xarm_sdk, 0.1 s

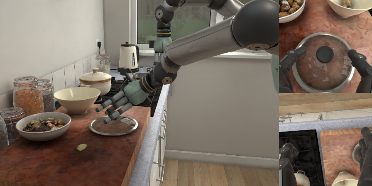R 574 -72 1136, 0 0 -100, 0 100 0, 126, tips 0 -75 145, 23 74 147, 0 74 147, -23 74 147. L 724 143 1049, 76 -20 -62, -25 -97 0, 82, tips 0 54 145, 23 -102 129, 0 -45 146, -23 -102 130. Camera 493 1002 1371, 16 -94 -29, -99 -16 0
right.set_servo_cartesian([574.0, -72.0, 1136.3, -179.9, 0.0, -180.0])
right.set_gripper_position(850)
right.move_thumb(0.0, -75.3, 145.1)
right.move_index(23.0, 73.6, 146.7)
right.move_middle(0.0, 73.6, 146.7)
right.move_ring(-23.0, 73.6, 146.7)
left.set_servo_cartesian([724.4, 142.5, 1049.3, 179.9, -52.0, -14.3])
left.set_gripper_position(552)
left.move_thumb(0.0, 54.3, 145.3)
left.move_index(23.0, -102.4, 129.3)
left.move_middle(0.0, -45.4, 146.4)
left.move_ring(-23.0, -102.2, 129.5)

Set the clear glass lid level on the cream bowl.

right.set_servo_cartesian([573.9, -72.0, 1136.4, -180.0, 0.0, -180.0])
left.set_servo_cartesian([726.9, 141.4, 1035.8, 179.8, -52.1, -14.3])
left.set_gripper_position(472)
left.move_thumb(0.0, 46.2, 144.7)
left.move_index(23.0, -103.1, 128.9)
left.move_middle(0.0, -40.7, 146.5)
left.move_ring(-23.0, -101.9, 130.1)
